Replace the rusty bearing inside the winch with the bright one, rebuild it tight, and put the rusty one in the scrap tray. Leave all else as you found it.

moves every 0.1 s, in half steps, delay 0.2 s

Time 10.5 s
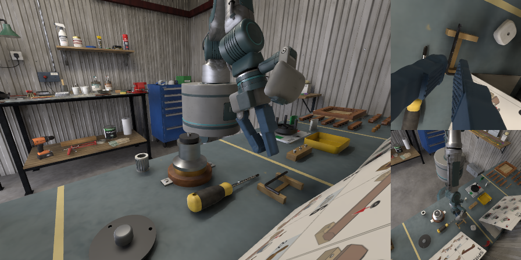C518 R540545338524591467553459426013e526408414

R510564469
R507556481
R502540492497500501500
R500522500
R501510503
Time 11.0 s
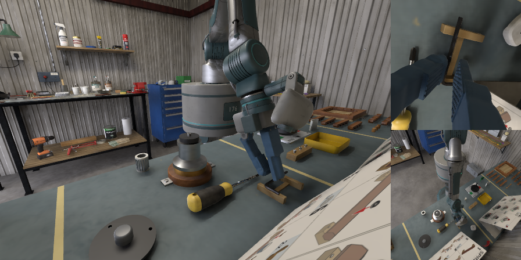C518 R542557331524592468553460426013e526419407

R503504504500500500500
R505500498
R509498491
R512500488
R510500489
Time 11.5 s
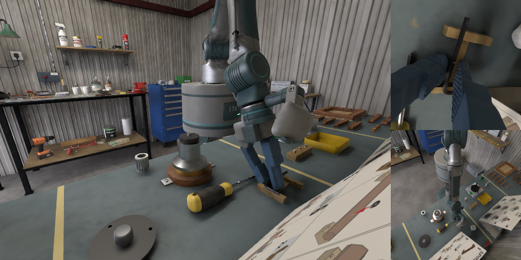C518 R542561330524591467553459426013e527423405

R506500496
R502500501
R500502504
R498502504
hold
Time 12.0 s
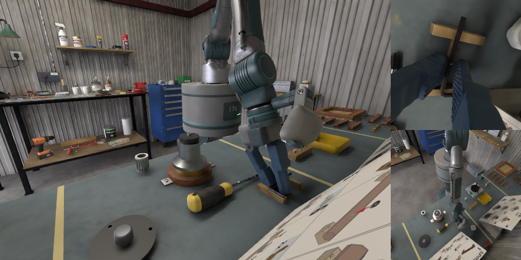C518 R545562328524591467553460426013e528425404

hold
R500500504500500500488
hold
hold
R499498502
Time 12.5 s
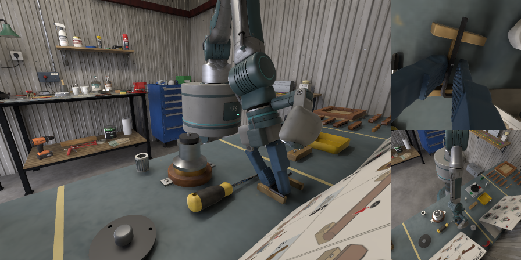C518 R544562328524592467553460426012e528425404

R497482505
R495454511
R486426520503498504500
R472408531509494509500
R457400537517492515500
